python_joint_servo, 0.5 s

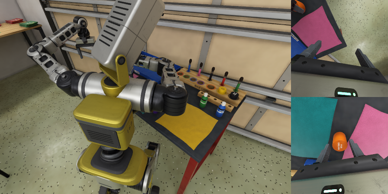R joints 82 -12 -86 70 71 -92 85, 435 135 53, 17 -2 -98, 7 100 -1, 60. L joints 112 67 -91 92 -80 108 -132, 426 384 222, 0 0 -100, -36 93 0, 110. Torso joints 252. Base. Camera -349 -238 648, 72 22 -66, 27 -96 -3
right.servo_j([1.436, -0.202, -1.501, 1.222, 1.240, -1.607, 1.477])
right.gripper.move(0.060)
left.servo_j([1.958, 1.174, -1.595, 1.613, -1.401, 1.893, -2.305])
left.gripper.move(0.110)
torso.move(0.252)
base.move(0.000, 0.000, 0.000)

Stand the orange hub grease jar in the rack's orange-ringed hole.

right.servo_j([1.427, -0.205, -1.506, 1.215, 1.231, -1.597, 1.474])
right.gripper.move(0.054)
